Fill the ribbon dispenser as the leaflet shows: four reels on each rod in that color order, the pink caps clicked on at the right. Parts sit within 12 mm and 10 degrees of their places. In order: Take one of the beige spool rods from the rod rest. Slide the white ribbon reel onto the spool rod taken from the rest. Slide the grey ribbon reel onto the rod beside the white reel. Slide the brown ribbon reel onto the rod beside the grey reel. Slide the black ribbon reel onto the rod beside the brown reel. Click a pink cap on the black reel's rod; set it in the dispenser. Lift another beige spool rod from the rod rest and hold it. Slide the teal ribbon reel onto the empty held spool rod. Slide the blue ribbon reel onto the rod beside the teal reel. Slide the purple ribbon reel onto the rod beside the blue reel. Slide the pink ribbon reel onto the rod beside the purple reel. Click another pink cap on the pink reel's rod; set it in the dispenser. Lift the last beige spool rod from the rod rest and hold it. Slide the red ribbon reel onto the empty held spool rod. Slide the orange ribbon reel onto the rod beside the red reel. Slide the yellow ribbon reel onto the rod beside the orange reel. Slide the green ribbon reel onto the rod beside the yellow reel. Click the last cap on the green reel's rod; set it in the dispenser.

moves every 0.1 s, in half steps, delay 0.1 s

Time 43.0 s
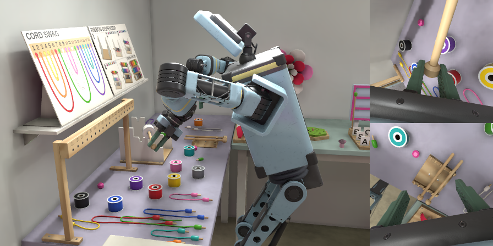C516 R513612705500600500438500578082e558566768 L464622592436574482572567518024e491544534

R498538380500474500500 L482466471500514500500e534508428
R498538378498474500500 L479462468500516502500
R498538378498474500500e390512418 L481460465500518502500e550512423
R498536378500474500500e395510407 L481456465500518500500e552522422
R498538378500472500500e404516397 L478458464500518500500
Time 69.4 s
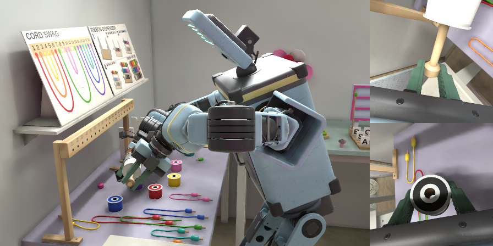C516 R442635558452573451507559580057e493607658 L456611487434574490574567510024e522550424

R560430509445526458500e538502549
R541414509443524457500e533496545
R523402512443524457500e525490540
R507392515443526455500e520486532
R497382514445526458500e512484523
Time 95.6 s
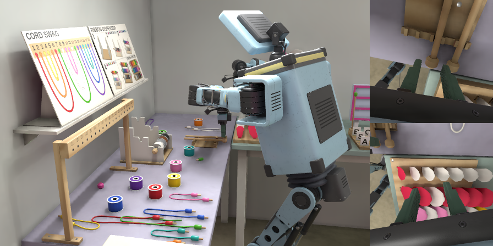C516 R577618753500600500495500600042e653578756 L553652714505600499520500598035e516581648

hold
L504514502500498500500
L508528503
L507534502
L504532502
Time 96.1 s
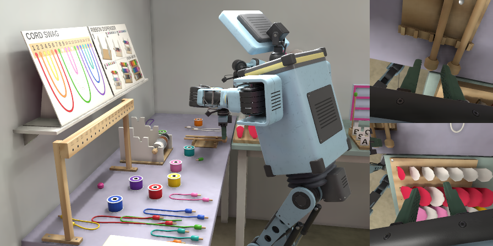C516 R577618753500600500495500600042e653578756 L554656715505600499519500598035e517583648

L501532499
L500530500
L500518500
L500506500500498500465
hold
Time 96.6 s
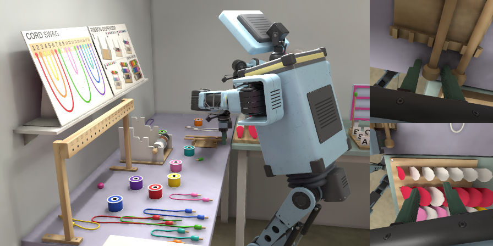C516 R577618753500600500495500600042e653578756 L554663715505600499519500598028e519588648

hold
hold
L500494500
L500468500
L499440499e487458501
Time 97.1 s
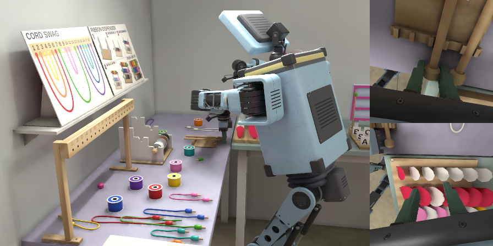C516 R577618753500600500495500600042e653578756 L554661715505600499519500598024e519587648

L495422494500504503500
L487420485498508504500
L462434461495518507500
R496502496500500500540 L441456437492528512500
R476510473500502503500 L428472422491534516500
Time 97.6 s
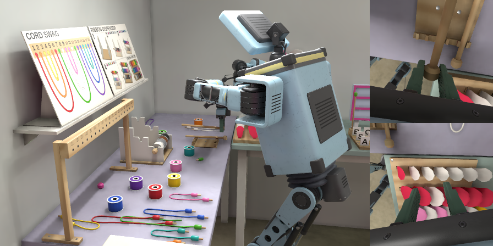C516 R577618753500600500495500600042e653578756 L548643709500600497528503596024e512575645

R452518449501504507500 L424482418489538518500
R433524428501506510500 L421488415489540518500
R422526416502508511500 L420488416490540519500
R417530411501510513500 L420486416490538519500
R416530412501510513500e417518486 L422486416489538518500
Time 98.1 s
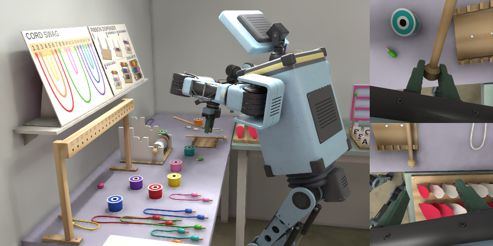C516 R561624736493600501500499600082e641582756 L527638686481598493559517579024e497566630

R416530412501508513500 L421486418489538518500e463464429
R417528411501508513500 L421484418490538519500
R417528411501508513500 L422484419490538519500
R417532411501508513500 L422486419490538519500
R416530412501508513500 L422484419490538519500
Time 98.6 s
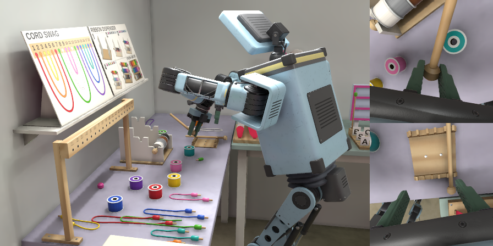C516 R538632711482598503509499600082e617588749 L506634664462592495578536551024e487557610

R417530411501508513500 L424484421489538518500e481476401
R417528411502508514500 L424484421489538518500e487476393
R417528413502508514500 L424484421492538518500e494490382
R418530415501508513500 L424484421492538518500e497520365
R426536424501508510500 L426486421490538519500e506544354
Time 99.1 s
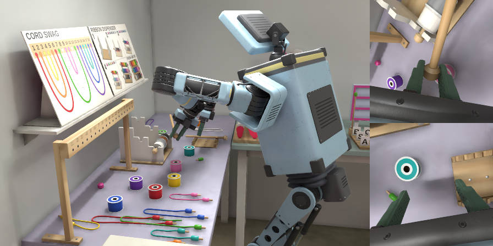C516 R515640687471595506517499599082e594595733 L484630642446584504583552517024e482552580

R445546450501506507500 L424486421490538519500e523562345
R467546478 L426484424492536518500e541558348
R488538495 L437490433492532515500e549552372
R494508503500500503500 L452486449494526514500e548540403
L473494470497514508500
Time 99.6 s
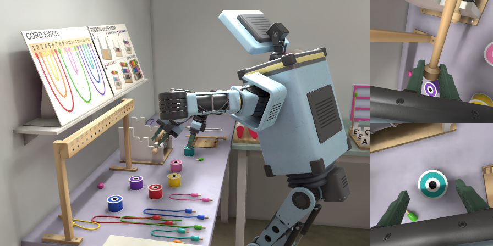C516 R505650677467594507520500598082e585599720 L465626623437576518575565487024e490566541

hold
hold
hold
R497526503 L500500500
R491552502
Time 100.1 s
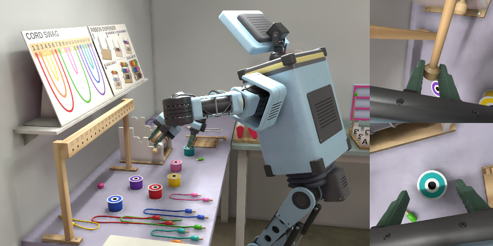C516 R505650678466594507520500598082e585600721 L463626620436574520572567483024e493569534

R490562504
R489550502500500500460
R493530501500500500460
R499510501501500501460
R500502500500500500460
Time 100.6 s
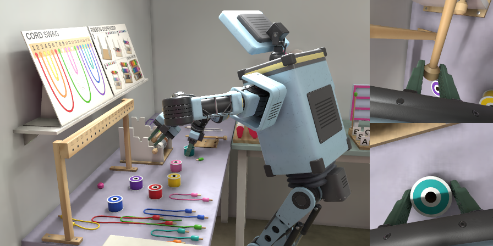C516 R502662678467594507520500598059e585605717 L463626620436574520572567483024e493569534

R501500499500500500490
R501500499500500500490
R501496501500500500490
R507468499
R513438496497500500500
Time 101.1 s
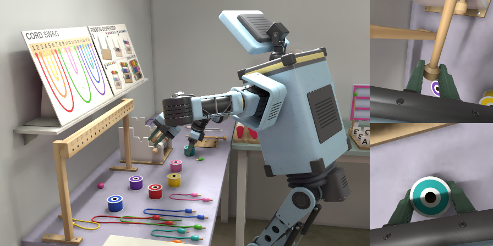C516 R503660678467594507520500598057e585604718 L463626620436574520572567483024e493569534

R516418499490506498500
R514414501479512495500
R505428503462522491500
R497448505447528486500
R491458508438532485500
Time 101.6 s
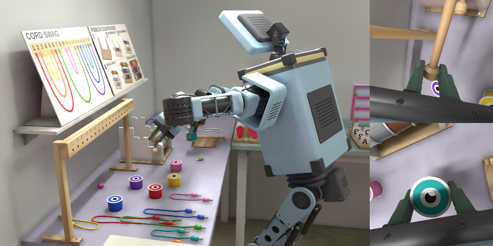C516 R506640678472595486535524590057e588600724 L463626620436574520572567483024e493569534

R488454508437536487500
R490454509437536487500
R488452511437536487500
R487452509436534485500
R485450511436534485500
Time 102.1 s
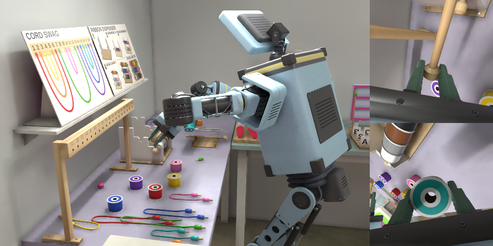C516 R502627681472576441565560546057e592605726 L463626620436574520572567483024e493569534

R484450512437536487500
R484450512440534487500
R484452509443532487500
R482458500450528489500
R481474479466518493500
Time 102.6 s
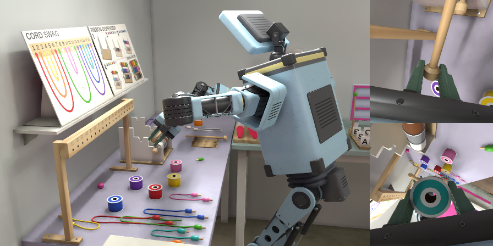C516 R498615684458543420578562493057e595611725 L463626620436574520572567483024e493569534

R482488459483510496500
R488496468493504498500
hold
R500502500
hold
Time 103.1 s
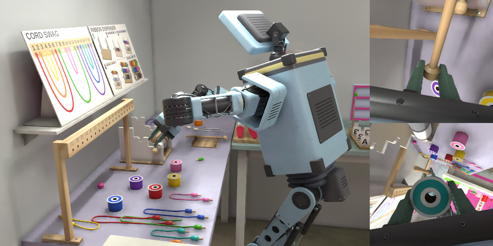C516 R495612678454534418579558480057e595615721 L463626620436574520572567483024e493569534

hold
hold
R490506504
R477514510
R465518509
R461520508499500501500
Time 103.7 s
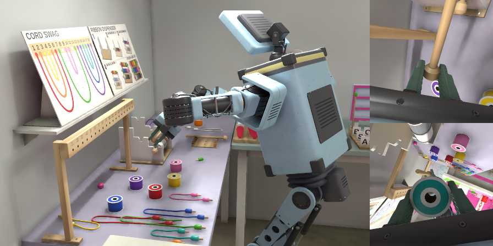C516 R493614679455535418579558480057e593614720 L463626620436574520572567483024e493569534

R461518505
R464518502
R473514497
R481510490
R488504484500500500500
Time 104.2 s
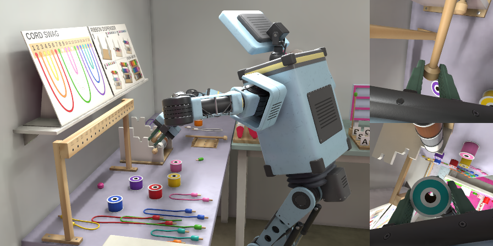C516 R483619680455534417579558480057e585608714 L463626620436574520572567483024e493569534

R491502478
R491502475
R490502471
R487504458
R484504447
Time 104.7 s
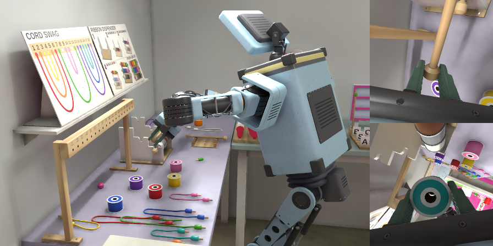C516 R480620674455534417579558480057e582608710 L463626620436574520572567483024e493569534

R482502444
R483502445
R485502457
R492502470
R495502486
